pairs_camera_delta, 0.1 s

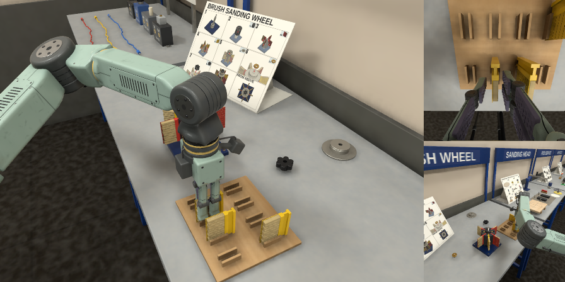R -16 129 637, 2 80 59, 43 53 -73, 28. Base. Camera 1396, -2 -80 -60

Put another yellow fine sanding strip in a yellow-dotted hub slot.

position x=+0 y=-1 z=-1 grip=-28
